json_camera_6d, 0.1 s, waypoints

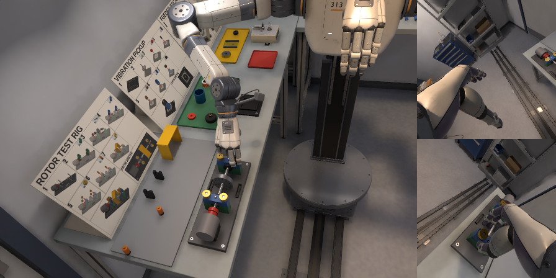R 90 54 1095, 17 67 72, -7 74 -67, 37, tips 15 21 124, 24 73 126, 6 72 125, -10 41 64, -22 40 58. L 307 -187 741, 16 67 73, 30 -73 61, 96, tips 15 12 123, 21 -106 124, 4 -106 125, -13 -107 122, -28 -104 102. Base. Camera 948, -16 -67 -73
{"right": {"position": [0.090, 0.054, 1.095], "rotation": [0.984, -0.059, -0.170, -0.072, 0.738, -0.671], "gripper": 0.037, "thumb": [0.015, 0.021, 0.124], "index": [0.024, 0.073, 0.126], "middle": [0.006, 0.072, 0.125], "ring": [-0.010, 0.041, 0.064], "little": [-0.022, 0.040, 0.058]}, "left": {"position": [0.307, -0.187, 0.741], "rotation": [-0.940, -0.121, 0.319, 0.301, -0.733, 0.609], "gripper": 0.096, "thumb": [0.015, 0.012, 0.123], "index": [0.021, -0.106, 0.124], "middle": [0.004, -0.106, 0.125], "ring": [-0.013, -0.107, 0.122], "little": [-0.028, -0.104, 0.102]}, "base": [0.000, 0.000, 0.000]}

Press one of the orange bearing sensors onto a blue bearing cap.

{"right": {"position": [0.085, 0.030, 1.069], "rotation": [0.983, -0.058, -0.172, -0.073, 0.738, -0.671], "gripper": 0.037, "thumb": [0.015, 0.020, 0.124], "index": [0.023, 0.073, 0.125], "middle": [0.007, 0.073, 0.125], "ring": [-0.010, 0.040, 0.065], "little": [-0.022, 0.040, 0.058]}, "left": {"position": [0.307, -0.187, 0.742], "rotation": [-0.940, -0.121, 0.319, 0.301, -0.733, 0.609], "gripper": 0.096, "thumb": [0.015, 0.012, 0.123], "index": [0.021, -0.106, 0.124], "middle": [0.004, -0.106, 0.125], "ring": [-0.013, -0.107, 0.122], "little": [-0.028, -0.104, 0.102]}, "base": [0.000, 0.000, 0.000]}
